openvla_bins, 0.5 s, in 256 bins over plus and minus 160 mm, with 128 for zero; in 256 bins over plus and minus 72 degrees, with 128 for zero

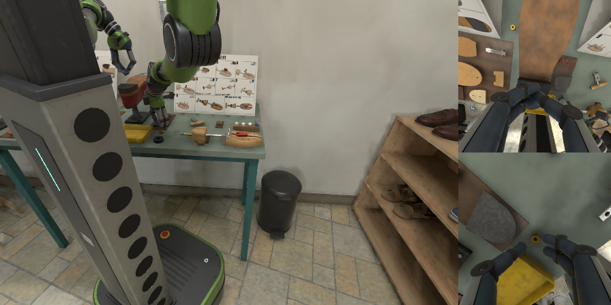R -297 -119 925, -2 83 56, 70 41 -58, 25, tips 0 -21 145, 12 21 146, -12 20 147. L -440 -348 929, -2 83 56, 100 0 3, 0, tips 0 0 142, 12 0 145, -12 -2 145. Base. Camera 1265, 2 -83 -56

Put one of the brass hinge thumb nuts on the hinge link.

127 135 134 127 128 128 39 128 129 128 128 126 128 128 126 128 128 128 128 128 128 128 1 128 128 128 128 128 128 128 128 128 128 128 128
